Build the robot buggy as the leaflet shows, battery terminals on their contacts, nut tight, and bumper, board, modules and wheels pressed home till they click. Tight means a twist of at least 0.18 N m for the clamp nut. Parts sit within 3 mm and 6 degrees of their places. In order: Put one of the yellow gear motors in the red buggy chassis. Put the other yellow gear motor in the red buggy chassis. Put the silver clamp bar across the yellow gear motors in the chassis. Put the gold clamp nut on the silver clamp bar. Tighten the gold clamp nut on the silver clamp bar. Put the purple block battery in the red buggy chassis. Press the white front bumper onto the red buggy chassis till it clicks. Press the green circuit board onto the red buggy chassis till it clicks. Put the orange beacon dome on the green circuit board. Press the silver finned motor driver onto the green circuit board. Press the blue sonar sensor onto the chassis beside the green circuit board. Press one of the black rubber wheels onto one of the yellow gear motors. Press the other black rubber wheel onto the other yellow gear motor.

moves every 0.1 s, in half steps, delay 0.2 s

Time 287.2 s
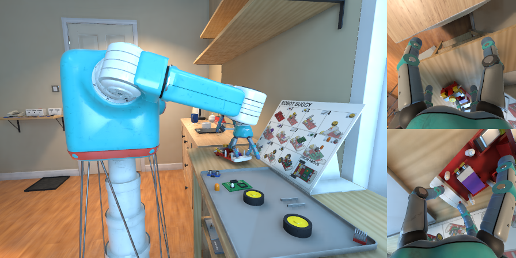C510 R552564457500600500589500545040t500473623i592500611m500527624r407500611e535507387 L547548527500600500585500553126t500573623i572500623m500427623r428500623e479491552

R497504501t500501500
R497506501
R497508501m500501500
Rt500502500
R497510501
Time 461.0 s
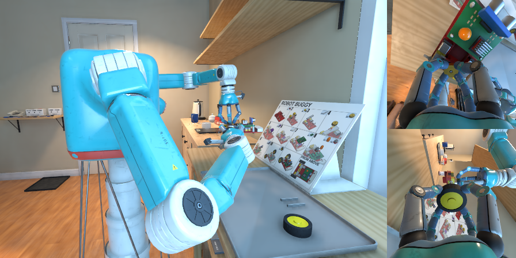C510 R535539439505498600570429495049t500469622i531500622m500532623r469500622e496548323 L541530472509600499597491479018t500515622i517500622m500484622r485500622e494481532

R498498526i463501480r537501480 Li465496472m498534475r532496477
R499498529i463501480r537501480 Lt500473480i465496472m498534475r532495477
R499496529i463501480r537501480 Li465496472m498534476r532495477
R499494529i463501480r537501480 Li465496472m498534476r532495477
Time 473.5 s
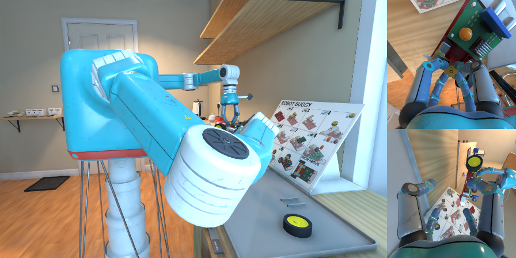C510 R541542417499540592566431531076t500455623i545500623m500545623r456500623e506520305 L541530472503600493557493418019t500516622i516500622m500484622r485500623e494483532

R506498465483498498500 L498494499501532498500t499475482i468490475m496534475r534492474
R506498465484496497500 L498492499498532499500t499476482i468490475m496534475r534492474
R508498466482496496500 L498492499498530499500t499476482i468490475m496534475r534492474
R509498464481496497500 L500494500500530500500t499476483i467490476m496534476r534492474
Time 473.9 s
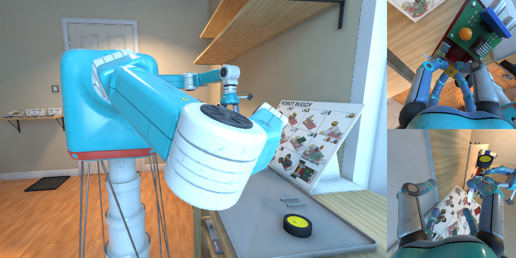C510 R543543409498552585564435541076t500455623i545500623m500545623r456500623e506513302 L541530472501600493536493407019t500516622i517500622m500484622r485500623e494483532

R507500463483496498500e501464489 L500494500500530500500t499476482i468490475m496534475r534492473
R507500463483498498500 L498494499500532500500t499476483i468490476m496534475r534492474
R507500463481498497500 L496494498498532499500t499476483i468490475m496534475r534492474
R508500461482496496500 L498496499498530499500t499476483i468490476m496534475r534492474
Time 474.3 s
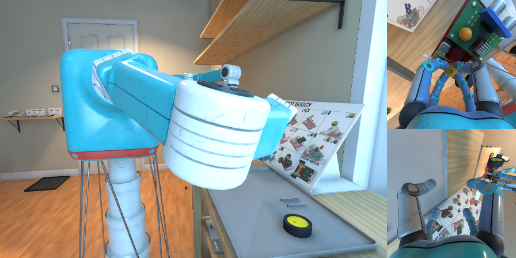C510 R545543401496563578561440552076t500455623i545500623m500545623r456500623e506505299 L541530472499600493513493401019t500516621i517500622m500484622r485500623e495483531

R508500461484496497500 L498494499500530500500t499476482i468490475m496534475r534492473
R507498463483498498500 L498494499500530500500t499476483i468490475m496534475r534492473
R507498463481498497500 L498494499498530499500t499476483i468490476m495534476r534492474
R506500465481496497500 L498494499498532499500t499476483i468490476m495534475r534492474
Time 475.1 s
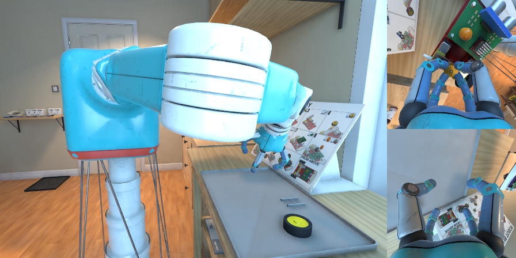C510 R549545384496582557557455569076t500455623i545500623m500545623r456500623e506496297 L541530472496600494466493406019t500516622i517500622m500484622r485500623e495483530

R506502465481496497500 L498494499500530500500t499476483i468490476m495534475r534492474
R508506466481496497500 L498494499497532501500t499476483i468490476m495534475r534492474
R509508464481498497500 L497494501497532501500t499476483i468490476m495534475r534492474
R507510463484498497500 L497494501500530500500t499476483i468490476m495534475r534492473
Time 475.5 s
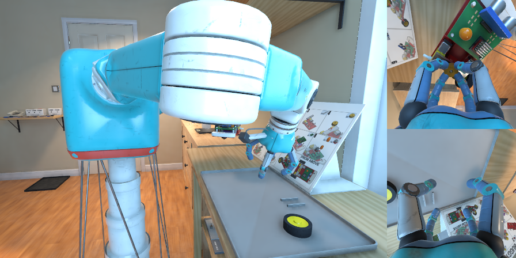C510 R550547376496589546554464576076t500455623i545500623m500545623r456500623e506493297 L541530472495600495445493417019t500516622i517500622m500484622r485500623e496483529

R505512462484496497500 L498494499500530500500t499476483i468490476m495534475r534492473
R505512462481496497500 L496492498500532500500t499476483i468490476m495534475r534492473
R505512462481496497500 L497492501500530500500t499476483i468490476m495534475r534492474
R507512463481498497500 L497494501500530500500t499476483i468490476m495534475r534492474
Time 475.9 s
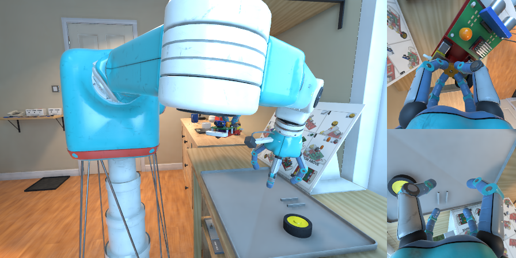C510 R552550368497594533552473581076t500455623i545500623m500545623r456500623e506492297 L541530472493600496426493433019t500516622i517500622m500484622r485500623e496483528

R507510463484498497500 L498496499499530502500t499476483i468490476m495534475r534492474
R508512466484496497500 L498494499499532502500t499476483i468490476m495534475r534492473
R506514465481496497500 L498494499500532500500t499476483i468490476m495534475r534492473
R506512465481498497500 L498494499500530500500t499476483i468490476m495534475r534492473
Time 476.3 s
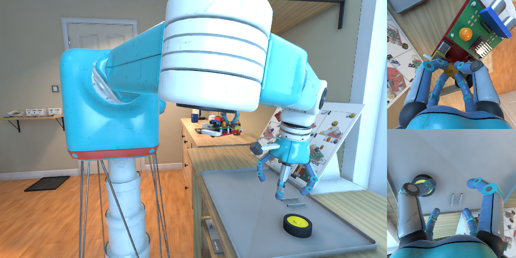C510 R554554359498598520549483585076t500455623i545500623m500545623r456500623e505491297 L541530472492600498413492452019t500516622i517500622m500484622r485500623e496483527

R506510465483498498500 L498494499500530500500t499476483i468490476m495534475r534492474
R504508469486496497500 L498494499500526500500t499476483i468490476m495534475r534492474
R503506475488498497500 L496494498499522502500t499476483i468490476m495534475r534492473
R502504483490500497500 L496494498499516502500t499476483i468490476m495534475r534492473
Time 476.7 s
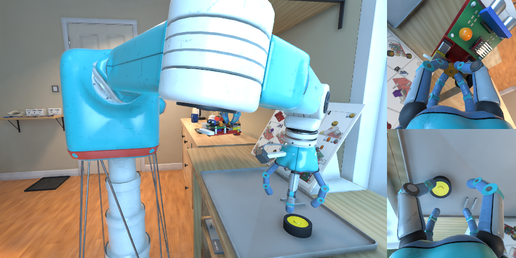C510 R556557351499600507547495588076t500455623i545500623m500545623r456500623e506491297 L541530472493600500404493474019t500516622i517500622m500484622r485500623e497483526

R501502489492498498500 L498494499500510500500t499476483i468490476m495534475r534492473
R501500494 Lt499476483i468490476m495534475r534492473
R499498497500500500500 L498494499500502500500t499476483i468490476m495534475r534492473
Lt499476483i468490476m495534475r534492473
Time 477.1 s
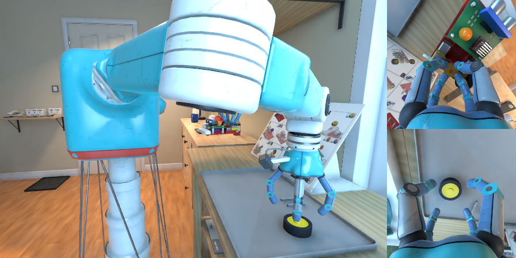C510 R556559348500600500546500589076t500455623i545500623m500545623r456500623e506491297 L541530472492600501402493484019t500516622i517500622m500484622r485500623e497483526

Lt499476483i468490476m495534475r534492473
Lt499476483i468490476m495534475r534492473
Lt499476483i468490476m495534475r534492473
Lt499476483i468490476m495534475r534492473
Lt499476483i468490476m495534475r534492473
Lt499476483i468490476m495534475r534492473
Lt499476483i468490476m495534475r534492473
Lt499476483i468490476m495534475r534492473
R497500501 Lt499476483i468490476m495534475r534492473
R497506501 Lt499476483i468490476m495534475r534492473
R500514500 Lt499476483i468490476m495534475r534492473
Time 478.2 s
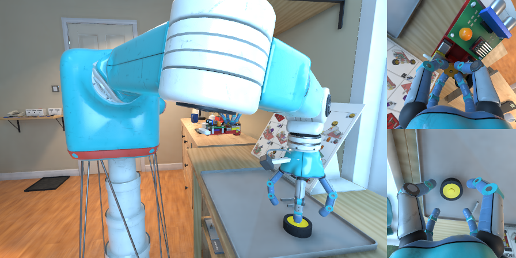C510 R556559348500600500546500589076t500455623i545500623m500545623r456500623e506492297 L541530472493600501401493485019t500516622i517500622m500484622r485500623e497483526

R503518499 Lt499476483i468490476m495534475r534492473
R502522501 Lt499476483i468490476m495534475r534492473
R499524502 Lt499476483i468490476m495534475r534492473
R499520502 Lt499476483i468490476m495534475r534492473
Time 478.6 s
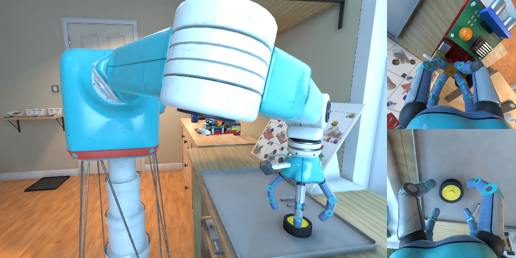C510 R557563348500600501546500589076t500455623i545500623m500545623r456500623e507494298 L541530472493600501401493484019t500516622i517500622m500484622r485500623e497483526

R502516501 Lt499476483i468490476m495534475r534492473
R500510500 Lt499476483i468490476m495534475r534492473
R498506499 Lt499476483i468490476m495534475r534492473
Lt499476483i468490476m495534475r534492473
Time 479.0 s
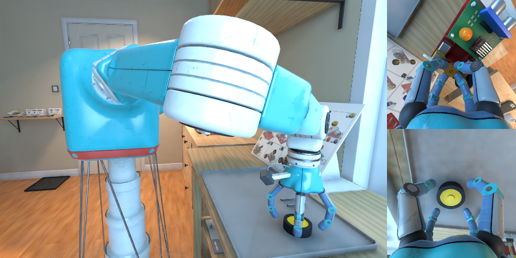C510 R557568348500600501546500589076t500455623i545500623m500545623r456500623e507497298 L541530472493600501401493484019t500516622i517500622m500484622r485500623e497483526

Lt499476483i468490477m495534475r534492473
Lt499476483i468490477m495534475r534492473
Lt499476483i468490477m495534475r534492473
Lt499476483i468490477m495534475r534492473
Lt499476483i468490477m495534475r534492473
Rt500504500i496500500m500496500r504500500 Lt499476483i468490477m494534475r534492473
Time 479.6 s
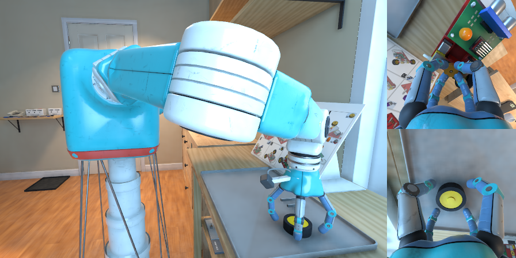C510 R557569348500600501546500589075t500456623i545500623m500544623r456500623e507497299 L541530472493600501401493484019t500516622i517500622m500484622r485500623e497483526

Rt500505500i495500500m500495500r505500500 Lt499476483i468490477m494534475r534492473
Rt500505500 Lt499476483i468490477m494534475r534492473
Rt500505500i495500500m500495500r505500500 Lt499476483i468490477m494534475r534492473
Rt500505500i495500500m500495500r505500500 Lt499476483i468490477m494534475r534492473
Rt500505500i495500500m500495500 Lt499476483i468490477m494534475r534492473
Rt500505500i495500500m500495500r505500500 Lt499476483i469490477m494534475r534492473
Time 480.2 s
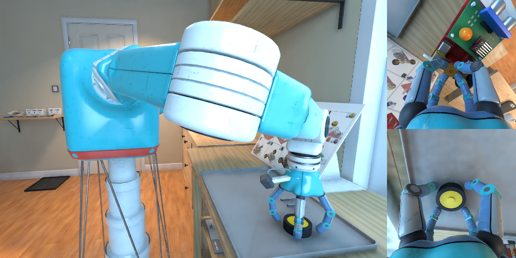C510 R557569348500600501546500589063t500462623i539500623m500539623r462500623e507497298 L541530472493600501401493484019t500516622i517500622m500484622r485500623e497483526

Rt500505500i495500500m500495500r504500500 Lt499476483i469490477m494534475r534492473
Rt500504500i495500500m500495500r504500500 Lt499476483i469490477m494534475r534492473
Rt500504500i495500500m500495500r504500500 Lt499476483i469490477m494534475r534492473
Rt500499500i501500500m500501500r504500500 Lt499476483i468490477m494534475r534492473
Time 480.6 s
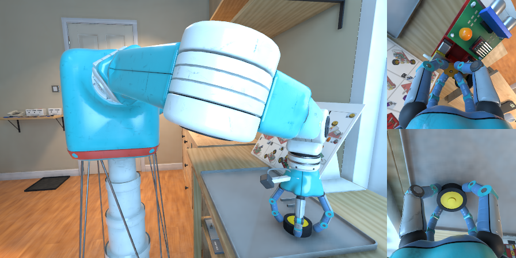C510 R557569348500600501546500589053t500467623i534500623m500534623r467500623e507497298 L541530472493600501401493484019t500516622i517500622m500484622r485500623e497483526

Rt500503499i496500499m500496499 Lt499476483i469490477m494534475r534492473
Rt500509498i488500497m500488497r511500497 Lt499476483i469490477m494534475r534492473
Rt500514496i480500494m500480494r518500494 Lt499476483i469490477m494534475r534492473
Rt500515495i479500493m500479493r520500493 Lt499476483i469490477m494534475r534492473
Lt499476483i469490477m494534475r534492473
Lt499476483i469490477m494534475r534492472
Lt499476483i469490477m494534475r535492472
Lt499476483i469490477m494534475r534492473
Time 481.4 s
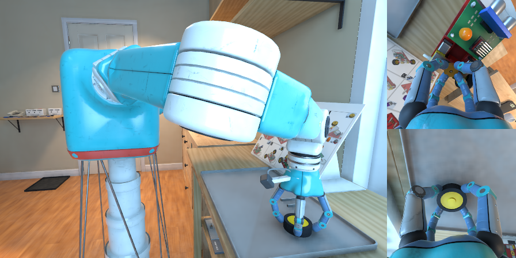C510 R557569348500600501546500589050t500469623i532500623m500532623r468500623e507497298 L541530472493600501401493484019t500516622i517500622m500484622r485500622e497483526

Rt500517494i476500491m500475491r523500491 Lt499476483i468490477m494534475r533492474
Rt500525489i465500482m500464482r534500483 Lt499476483i468490477m494534475r533492474
Rt500527487i462500479m500462479r537500480 Lt499476483i468490477m494534475r534492474
Lt499476483i469490477m494534475r534492473
Rt500527487m500462479 Lt499476483i469490477m494534475r534492473
Lt499476483i469490477m494534475r534492474
Lt499476483i468490477m494534475r534492474
Lt499476483i469490477m494534475r534492474
Lt499476483i469490477m494534475r534492473
R498494499 Lt499476483i469490477m494534475r534492473
R498486499 Lt499476483i469490477m494534475r534492473
R498476499 Lt499476483i469490477m494534475r534492474
R498464504 Lt499476483i469490477m494534475r534492474
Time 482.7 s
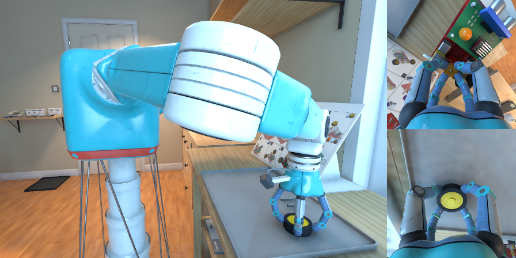C510 R557568348500600501546500589049t500469622i532500622m500532623r469500622e507497298 L541530472493600501401493484019t500516622i517500622m500484622r485500622e497483526

R497456510504500502500 Lt499476483i469490477m494534475r534492473
R498460526513500504500 Lt499476483i469490477m494534475r534492473
R498470541522500506500 Lt499476483i469490477m494534475r534492473
R497474547523500507500 Lt499476483i469490477m494534475r534492474
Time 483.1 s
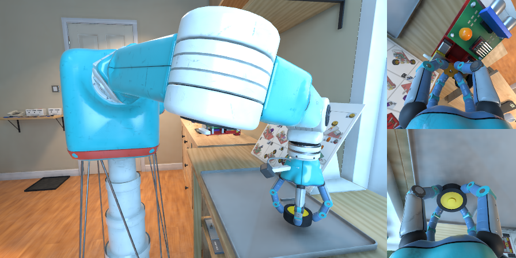C510 R557561350499600503546498589049t500469622i532500622m500532623r469500622e507494298 L541530472493600501401493484019t500516622i517500622m500484622r485500622e497483526

R494476548525500508500 Lt499476483i469490477m494534475r534492474
R494474548525500508500 Lt499476483i469490477m494534475r534492473
R494474548525500508500 Lt499476483i469490477m494534475r534492473
R496472549525500508500 Lt499476483i469490477m494534475r534492473
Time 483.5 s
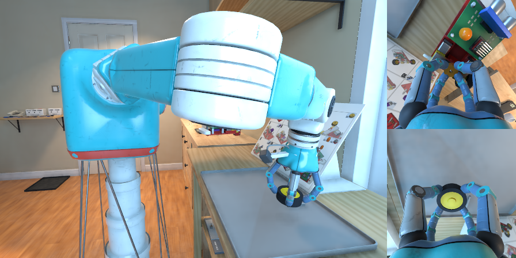C510 R557556361494598521547484587049t500469622i532500622m500532623r469500622e509496299 L541530472493600501401493484019t500516622i517500622m500484622r485500623e497483526

R496472549525500508500e511506510 Lt499476483i469490477m494534475r534492473
R496472549525500508500 Lt499476483i469490477m494534475r534492474
R497476547525500508500 Lt499476483i469490477m494534475r534492473
R498480546525500508500 Lt499476483i469490477m494534475r534492473
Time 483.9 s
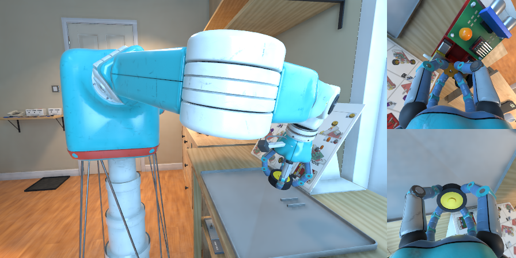C510 R556551372488591539548471583049t500469622i532500622m500532623r469500622e511498301 L541530472493600501401493484019t500516622i517500622m500484622r485500622e497483526

R497484547523502507500 Lt499476483i469490477m494534475r534492473
R497486547523502507500 Lt499476483i469490477m494534475r534492473
R497486547525500508500 Lt499476483i469490477m494534475r534492473
R497488547525500508500 Lt499476483i469490477m494534475r534492473
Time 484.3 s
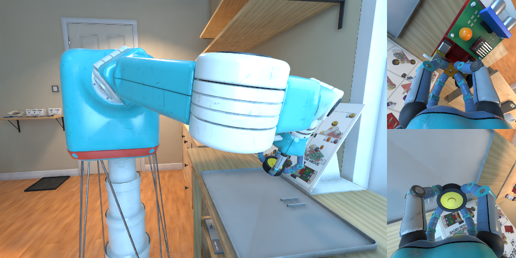C510 R556547384484582555550459576049t500469622i532500622m500532623r469500622e513503304 L541530472493600501401493484019t500516622i517500622m500484622r485500622e497483526

R496488549525500508500 Lt499476483i469490477m494534475r534492473
R496488549525500508500 Lt499476483i469490477m494534475r534492473
R495488551523500507500 Lt499476483i469490477m494534475r534492473
R495490551523500507500 Lt499476483i469490477m494534475r534492473
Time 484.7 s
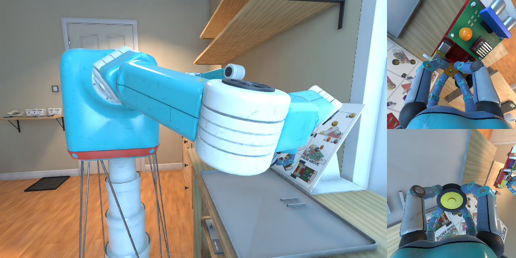C510 R556545395479568570553448567049t500469622i532500622m500532623r469500622e515511308 L541530472493600501401493484019t500516622i517500622m500484622r485500622e497483526

R496490549525500508500 Lt499476483i469490477m494534475r534492473
R496490549525500508500 Lt499476483i469490477m494534475r534492473
R495490551525502508500 Lt499476483i469490477m494534475r534492473
R495490551523502507500e505534527 Lt499476483i469490477m494534475r534492473
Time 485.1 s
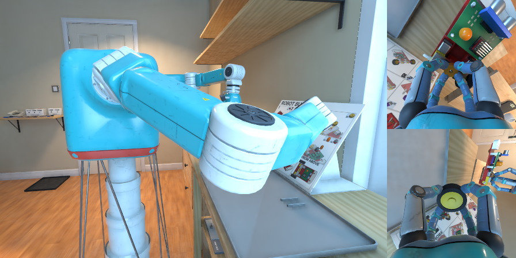C510 R555543406475553581556440557049t500469622i532500622m500532623r469500622e516519314 L541530472493600501401493484019t500516622i517500622m500484622r485500622e497483526

R496490549523500507500 Lt499476483i469490477m494534475r534492473
R494492548525500508500 Lt499476483i469490477m494534475r534492473
R494492548525500508500 Lt499476483i469490477m494534475r534492473
R494494548525500508500 Lt499476483i469490477m494534475r534492473
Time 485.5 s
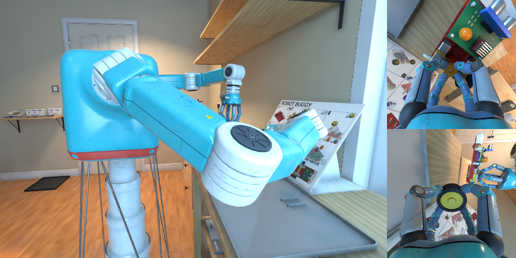C510 R555541418473536589560434545049t500469622i532500622m500532623r469500622e517527321 L541530472492600501401493484019t500516622i517500622m500484622r485500622e497483526

R495496551525500508500 Lt499476483i469490477m494534475r534492473
R496494549523502507500 Lt499476483i469490477m494534475r534492473
R495492547523502507500 Lt499476483i469490477m494534475r534492473
R493492541522500506500e496526540 Lt499476483i469490477m494534475r534492473
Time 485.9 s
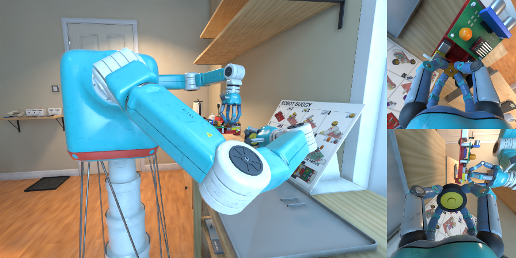C510 R555540429472516594564430531049t500469622i532500622m500532623r469500622e516536331 L541530472493600501401493484019t500516622i517500622m500484622r485500622e497483526

R494494535518500504500 Lt499476483i469490477m494534475r534492473
R497494525512500503500 Lt499476483i469490477m494534475r534492473
R498496517508500502500 Lt499476483i469490477m494534475r534492473
Lt499476483i469490477m494534475r534492473
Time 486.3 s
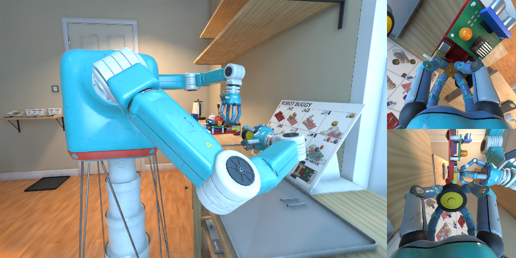C510 R554539438472501596567429521049t500469622i532500622m500532623r469500622e516541339 L541530472493600501401493484019t500516622i517500622m500484622r485500622e497483526

Lt499476483i469490477m494534475r534492473
Lt499476483i469490477m494534475r534492473
Lt499476483i469490477m494534475r534492473
Lt499476483i469490477m494534475r534492473
Lt499476483i469490477m494534475r534492473
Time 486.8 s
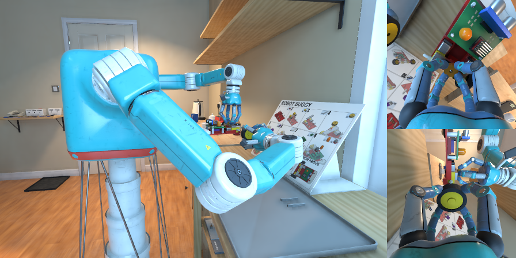C510 R554539440472499596567429519049t500469622i532500622m500532623r469500622e515542340 L541530472493600501401493485019t500516622i517500622m500484622r485500622e497483526

Lt499476483i469490477m494534475r534492473
Lt499476483i469490477m494534475r534492473
Lt499476483i469490477m494534475r534492473
Lt499476483i469490477m494534475r534492473
R497496501 Lt499476483i469490477m493534475r534492473
R497496505i463501480m501462478r537501479 Lt499476483i469490477m493534475r534492473
R495498511 Lt499476483i469490477m493534475r534492473
R492498516 Lt499476483i469490477m493534475r534492473
R489496522i463501480m501462479 Lt499476483i469490477m493534475r534492473
R489494526 Lt499476483i469490477m493534475r534492473
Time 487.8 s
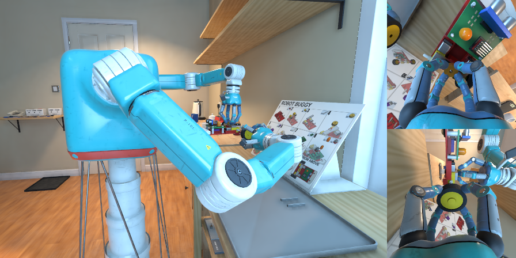C510 R554539441472499596567429519049t500469622i532500622m500532623r469500622e516542341 L541530472493600501401493484019t500516622i517500622m500484622r485500622e497483526

R489496528 Lt499476483i469490477m493534475r534492473
R489498528 Lt499476483i469490477m493534475r534492473
R489498528 Lt499476483i469490477m493534475r534492473
R489496523 Lt499476483i469490477m493534475r534492473
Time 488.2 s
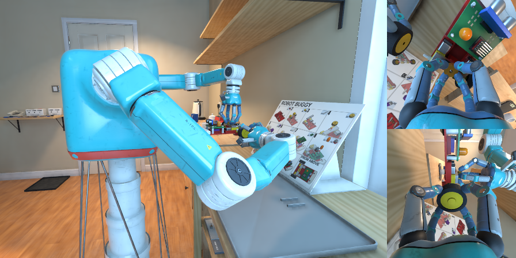C510 R552539447472498596567429519049t500469622i532500622m500532623r469500622e516543345 L541530472493600501401493484019t500516622i517500622m500484622r485500622e497483526

R490494520 Lt499476483i469490477m493534475r534492473
R493496514 Lt499476483i469490477m493534475r534492473
R495496511i463501480m501462479r537501480 Lt499476483i469490477m493534475r534492473
Ri463501480m501462479r537501480 Lt499476483i469490477m493534475r534492473
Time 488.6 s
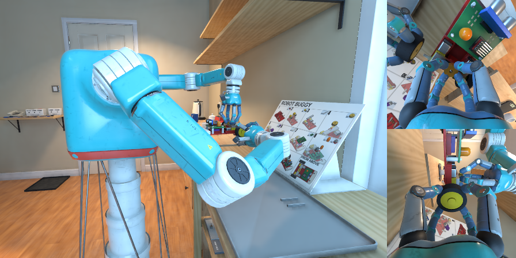C510 R550539452472499596567428519049t500469622i532500622m500532623r469500622e517543348 L541530472493600501401493484019t500516622i517500622m500484622r485500622e497483526

Ri463501480m501462479 Lt499476483i469490477m493534475r534492473
R496498498i463501480m501462479r537501479 Lt499476483i469490477m493534475r534492473
Ri463501480m501462479r537501479 Lt499476483i469490477m493534475r534492473
Ri463501480m501462479 Lt499476483i469490477m493534475r534492473
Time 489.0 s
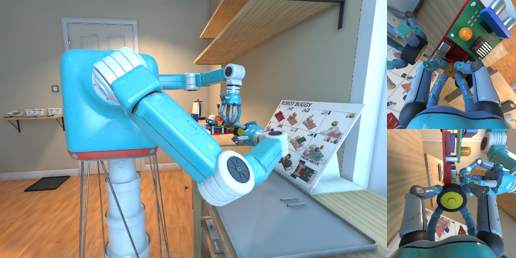C510 R550539453472498596567428519049t500469622i532500622m500532623r469500622e517543348 L541530472493600501401493484019t500516622i517500622m500484622r485500622e497483526

Ri463501480m501462479r537501480 Lt499476483i469490477m493534475r534492473
Ri463501480m501462479r537501480 Lt499476483i469490477m493534475r534492473
Ri463501480m501462479 Lt499476483i469490477m493534475r534492473
Ri463501480m501462479r537501479 Lt499476483i469490477m493534475r534492473
Ri463501480m502462479r537501479 Lt499476483i469490477m493534475r534492473
Ri463501480m502462479r537501479 Lt499476483i469490477m493534475r534492473
R497496501i463501480m502462479r537501480 Lt499476483i469490477m493534475r534492473
R496496503i463501480m502462479r537501480 Lt499476483i469490477m493534475r534492473
R497496505i463501480m502462479r537501479 Lt499476483i469490477m493534475r534492473
R497498505i463501480m502462479r537501479 Lt499476483i469490477m493534475r534492473
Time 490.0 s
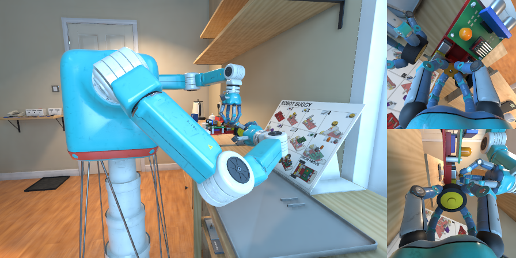C510 R550539454472499596567429519049t500469622i532500622m500532623r469500622e517543349 L541530472493600501401493484019t500516622i517500622m500484622r485500622e497483526

R496498505i463501480m502462479r537501479 Lt499476483i469490477m493534475r534492473
R496498505i463501480m502462479r537501479 Lt499476483i469490477m493534475r534492473
R496496505i463501480m502462479r537501479 Lt499476483i469490477m493534475r534492473
R496496505i463501480m502462479r537501480 Lt499476483i469490477m493534475r533492474
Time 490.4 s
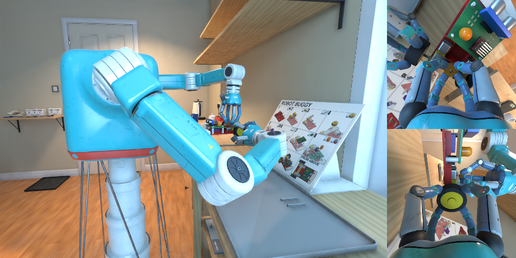C510 R549539455472499596567429519049t500469622i532500622m500532623r469500622e517544349 L541530472493600501401493484019t500516622i517500622m500484622r485500622e497483526

R495496506i463501480m502462479r537501480 Lt499476484i469490478m493534476r533492475
Ri463501480m502462479r537501480 Lt499476483i469490477m493534475r533492475
R496496505i463501480m502462479r537501479 Lt499476483i469490477m493534475r533492475
R496494505i463501480m502462479r537501479 Lt499476483i469490477m493534475r533492475
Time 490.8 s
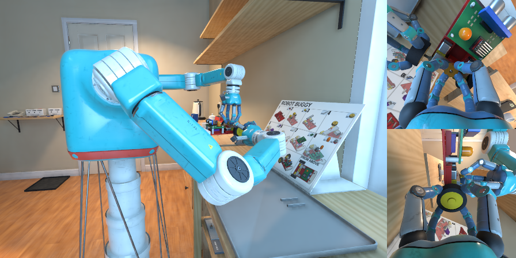C510 R549539456472499596567429519049t500469622i532500622m500532623r469500622e517544350 L541530472492600501402493484019t500516622i517500622m500484622r485500623e497483526

Ri463501480m502462479r537501479 Lt499476483i469490477m493534475r533492475
Ri463501480m502462479r537501480 Lt499476484i469490478m493534476r532491476
Ri463501480m502462479r537501480 Lt499476484i469490478m493534476r532491476
Ri463501480m502462479r537501480 Lt499476483i469490477m493534475r533492475
Ri463501480m502462479r537501480 Lt499476483i469490478m493534476r533492475
Ri463501480m502462479r537501480 Lt499476483i469490478m493534476r533492475
Ri463501480m502462479r537501480 Lt499476484i469490478m493534476r533491476
Ri463501480m502462479r537501480 Lt499476484i469490478m493534476r533492476
Ri463501480m502462479r537501480 Lt499476483i469490478m493534476r533492475
R496496500i463501480m502462479r537501480 Lt499476483i469490478m493534476r533492475
R496496498i463501480m502462479r537501480 Lt499476483i469490478m493534476r533492475
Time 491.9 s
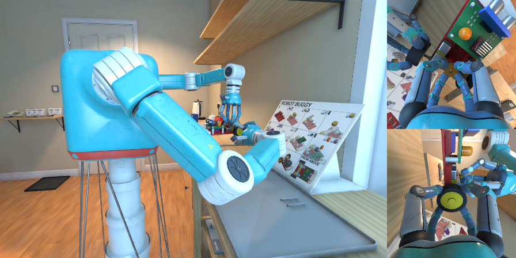C510 R549539456472499596567429519049t500469622i532500622m500532623r469500622e517544350 L541530472492600501402493484019t500516622i517500622m500484622r485500623e497483526

R497496496i463501480m502462479r537501480e503496495 Lt499476483i469490478m493534476r534492474
R498496495i463501480m502462479r537501480 Lt499476484i469490478m493534476r534492474
R498496495i463501480m502462479r537501480 Lt499476483i469490477m493534475r534492473
R500496496i463501480m502462479r537501480 Lt499476483i469490478m493534475r534492473
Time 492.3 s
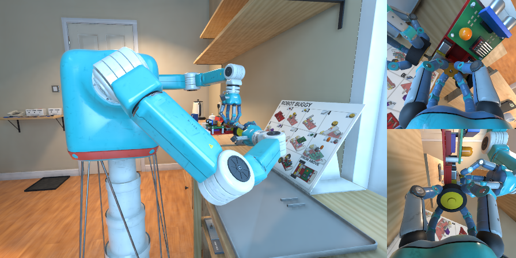C510 R549539455472499596567428519049t500469622i532500622m500532623r469500622e517543349 L541530472492600501401493484019t500516622i517500622m500484622r485500623e497483526

R500496496i463501480m502462479r537501480 Lt499476483i469490478m493534475r534492473
Ri463501480m502462479r537501480 Lt499476483i469490478m493534476r534492473
Ri463501480m502462479r537501480 Lt499476483i469490478m493534476r534492473
Ri463501480m502462479r537501480 Lt499476484i469490478m493534476r534492473
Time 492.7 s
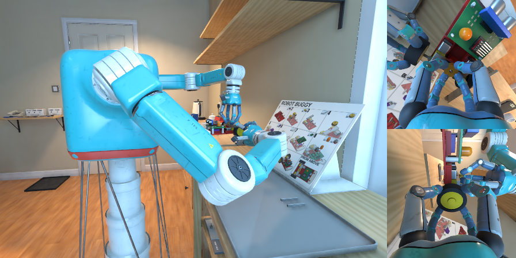C510 R550539454472499596567428519049t500469622i532500622m500532623r469500622e517543349 L541530472493600501401493485019t500516622i517500622m500484622r485500623e497483526

Ri463501480m502462479r537501480 Lt499476483i469490478m493534475r534492473
Ri463501480m502462479r537501480 Lt499476483i469490478m493534475r534492473
Ri463501480m502462479r537501480 Lt499476483i469490478m493534476r534492473
Ri463501480m502462479r537501480 Lt499476483i469490478m493534476r534492473
Ri463501480m502462479r537501480 Lt499476483i469490478m493534476r534492473
Ri463501480m502462479r537501480 Lt499476483i469490478m493534475r534492473
Ri463501480m502462479r537501480 Lt499476483i469490478m493534475r534492473
Ri463501480m502462479r537501480 Lt499476483i469490478m493534476r534492473
R499498502i463501480m502462479r537501480 Lt499476483i469490478m493534476r534492473
Ri463501480m502462479r537501479 Lt499476483i469490478m493534476r534492473
Ri463501480m502462479r537501479 Lt499476483i469490478m493534475r534492473
Ri463501480m502462479r537501480 Lt499476483i469490478m493534475r534492473
